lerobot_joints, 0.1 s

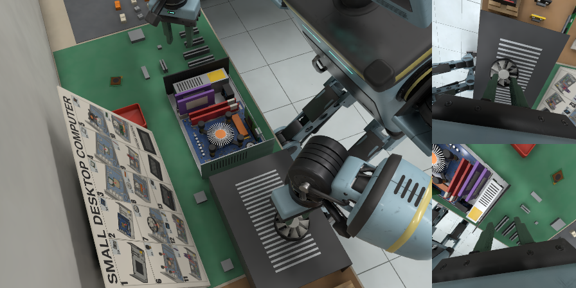R joints 149 64 -101 127 108 -93 18, 401 -278 956, -1 0 -100, 70 -71 -1, 43. L joints 149 57 -106 125 106 -87 -32, 417 247 934, 0 0 -100, 99 -14 0, 26. Torso joints 330. Base. Camera 668 400 1641, -24 -45 -86, -87 50 -2
{"right_j1.pos": 149.4, "right_j2.pos": 63.5, "right_j3.pos": -101.4, "right_j4.pos": 126.6, "right_j5.pos": 107.7, "right_j6.pos": -93.4, "right_j7.pos": 17.7, "right_grip.pos": 39, "left_j1.pos": 149.0, "left_j2.pos": 57.0, "left_j3.pos": -106.0, "left_j4.pos": 125.0, "left_j5.pos": 105.7, "left_j6.pos": -87.3, "left_j7.pos": -32.4, "left_grip.pos": 23, "t1.pos": 330.3, "forward.pos": 0.0, "left.pos": 0.0, "turn_left.pos": 0.0}

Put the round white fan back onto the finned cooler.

{"right_j1.pos": 149.4, "right_j2.pos": 63.5, "right_j3.pos": -101.4, "right_j4.pos": 126.6, "right_j5.pos": 107.7, "right_j6.pos": -93.4, "right_j7.pos": 17.7, "right_grip.pos": 39, "left_j1.pos": 148.7, "left_j2.pos": 56.4, "left_j3.pos": -106.2, "left_j4.pos": 125.0, "left_j5.pos": 105.3, "left_j6.pos": -87.3, "left_j7.pos": -32.0, "left_grip.pos": 60, "t1.pos": 330.3, "forward.pos": 0.0, "left.pos": 0.0, "turn_left.pos": 0.0}
